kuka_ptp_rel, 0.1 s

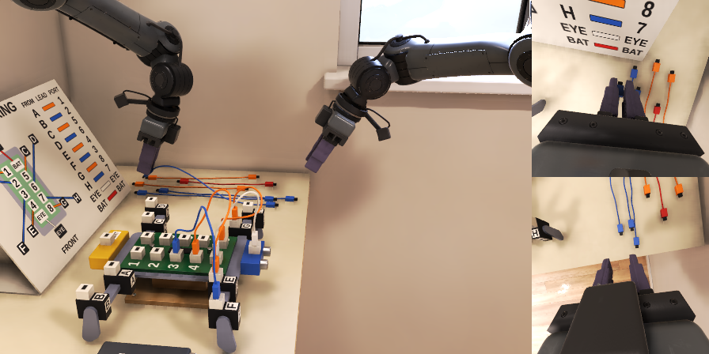R joints 22 17 -49 81 -59 -35 17, 382 30 113, 0 50 -87, 100 0 0, 31. L joints 35 48 -70 82 -70 -48 26, 383 401 85, 0 35 -94, 100 0 0, 13. Torso joints 662. Base. Camera -647 6 504, 92 11 -38, 12 -99 0

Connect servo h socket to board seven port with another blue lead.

L: PTP_REL {A1 -0.33, A2 1.09, A3 0.71, A4 1.03, A5 0.78, A6 2.14, A7 -0.90}
L: GRIP(0.0)
